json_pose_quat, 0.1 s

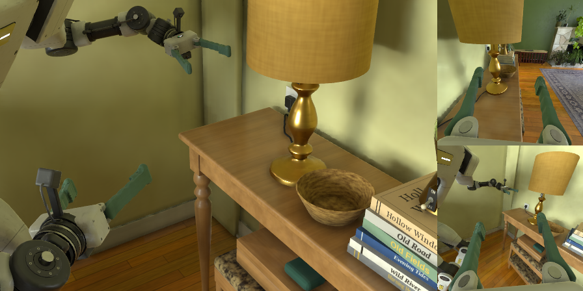R 511 -224 1035, -5 100 -7, 96 6 28, 124. L 513 482 1004, 76 -65 -7, -65 -74 -15, 124. Camera 852 -882 1500, -20 85 -48, 98 22 -1
{"right": {"position": [0.511, -0.224, 1.035], "rotation": [0.420, -0.424, -0.597, -0.537], "gripper": 0.124}, "left": {"position": [0.513, 0.482, 1.004], "rotation": [0.187, 0.666, -0.306, 0.654], "gripper": 0.124}}

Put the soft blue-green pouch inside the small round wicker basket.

{"right": {"position": [0.511, -0.224, 1.016], "rotation": [0.420, -0.425, -0.596, -0.536]}, "left": {"position": [0.513, 0.482, 0.985]}}
